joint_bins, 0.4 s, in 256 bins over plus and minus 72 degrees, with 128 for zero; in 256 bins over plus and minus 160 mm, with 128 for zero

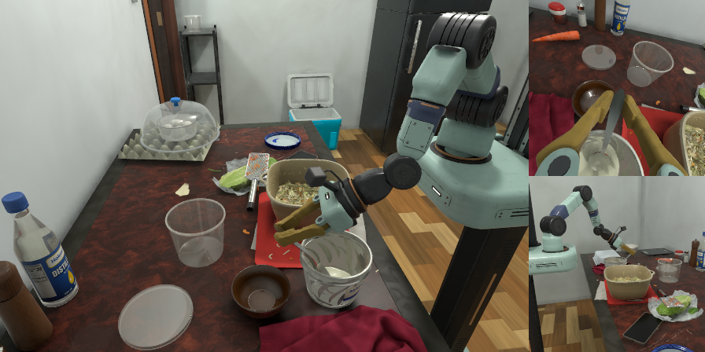R joints -36 45 115 -120 41 -21, 459 137 890, 80 -12 -59, -15 -99 -1, 12. Torso joints 708. Camera 534 583 1281, -8 -85 -51, -100 10 -1

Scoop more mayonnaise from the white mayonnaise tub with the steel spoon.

138 131 108 155 103 90 0 128
